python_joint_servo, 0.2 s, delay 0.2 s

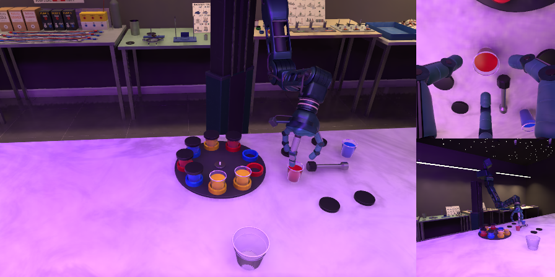R joints 33 27 86 -26 -82 -142, 470 -308 100, 0 -1 -100, -27 96 -1, 76, tips 0 -46 152, 40 23 153, -40 23 153. Torso joints 812. Base. Camera 855 -1058 671, -62 57 -54, 68 73 0
arm.servo_j([0.574, 0.470, 1.508, -0.449, -1.425, -2.478])
arm.gripper.move(0.076)
arm.move_thumb(0.000, -0.046, 0.152)
arm.move_index(0.040, 0.023, 0.153)
arm.move_middle(-0.040, 0.023, 0.153)
torso.move(0.812)
base.move(0.000, 0.000, 0.000)

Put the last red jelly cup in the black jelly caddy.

arm.servo_j([0.567, 0.462, 1.485, -0.452, -1.398, -2.465])
